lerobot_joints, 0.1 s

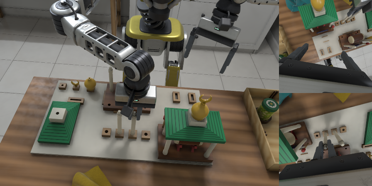R joints 87 18 -87 71 -93 91 -127, 530 -77 133, 0 0 -100, 0 -100 0, 15. L joints 109 50 -89 125 -85 82 -134, 395 129 257, 30 -17 -94, -50 -87 0, 110. Torso joints 376. Base. Camera 925 -79 701, -65 2 -76, -4 100 6
{"right_j1.pos": 87.4, "right_j2.pos": 17.7, "right_j3.pos": -87.4, "right_j4.pos": 70.5, "right_j5.pos": -93.1, "right_j6.pos": 91.0, "right_j7.pos": -127.2, "right_grip.pos": 13, "left_j1.pos": 109.0, "left_j2.pos": 50.1, "left_j3.pos": -88.8, "left_j4.pos": 124.8, "left_j5.pos": -85.2, "left_j6.pos": 81.7, "left_j7.pos": -133.9, "left_grip.pos": 100, "t1.pos": 376.2, "forward.pos": 0.0, "left.pos": 0.0, "turn_left.pos": 0.0}

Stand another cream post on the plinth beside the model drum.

{"right_j1.pos": 87.5, "right_j2.pos": 17.7, "right_j3.pos": -87.3, "right_j4.pos": 70.5, "right_j5.pos": -93.0, "right_j6.pos": 91.1, "right_j7.pos": -127.2, "right_grip.pos": 0, "left_j1.pos": 109.0, "left_j2.pos": 50.1, "left_j3.pos": -88.8, "left_j4.pos": 124.8, "left_j5.pos": -85.2, "left_j6.pos": 81.7, "left_j7.pos": -133.9, "left_grip.pos": 100, "t1.pos": 376.2, "forward.pos": -0.2, "left.pos": 0.0, "turn_left.pos": 0.0}
